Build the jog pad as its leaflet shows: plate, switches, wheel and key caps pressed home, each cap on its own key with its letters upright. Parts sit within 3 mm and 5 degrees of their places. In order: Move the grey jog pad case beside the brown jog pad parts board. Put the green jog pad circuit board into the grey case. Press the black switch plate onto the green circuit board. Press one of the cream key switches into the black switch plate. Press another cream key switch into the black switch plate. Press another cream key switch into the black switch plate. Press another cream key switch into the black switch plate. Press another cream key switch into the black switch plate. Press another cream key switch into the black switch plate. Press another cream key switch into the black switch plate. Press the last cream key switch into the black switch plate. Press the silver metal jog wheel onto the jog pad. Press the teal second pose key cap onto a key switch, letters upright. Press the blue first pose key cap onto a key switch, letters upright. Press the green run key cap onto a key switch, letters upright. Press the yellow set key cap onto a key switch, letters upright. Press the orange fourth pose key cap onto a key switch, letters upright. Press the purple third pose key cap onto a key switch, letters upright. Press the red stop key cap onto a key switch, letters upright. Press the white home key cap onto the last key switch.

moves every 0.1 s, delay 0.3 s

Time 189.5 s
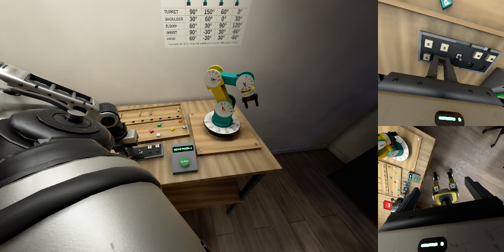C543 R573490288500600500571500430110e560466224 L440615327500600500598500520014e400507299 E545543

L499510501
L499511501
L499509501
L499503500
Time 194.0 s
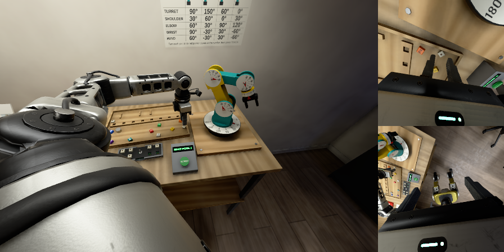C543 R573490288500600500571500430110e560466224 L495608374500600500531500405028e433546338 E545543

L499510499
L499513499
L500515500
L500513500
L500510500
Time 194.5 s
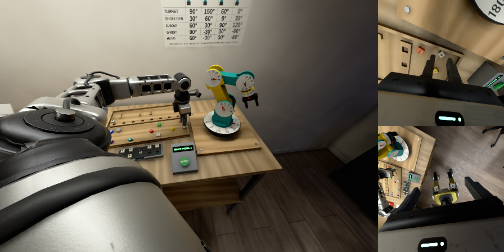C543 R573490288500600500571500430110e560466224 L495611373500600500531500405028e433547337 E545543

L500506500
L500504500
L500502500
hold
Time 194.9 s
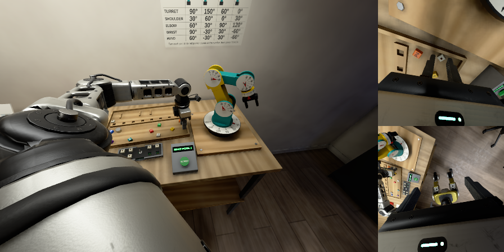C543 R573490288500600500571500430110e560466224 L495616373500600500531500405028e434548337 E545543

hold
L500500500500500500484
hold
hold
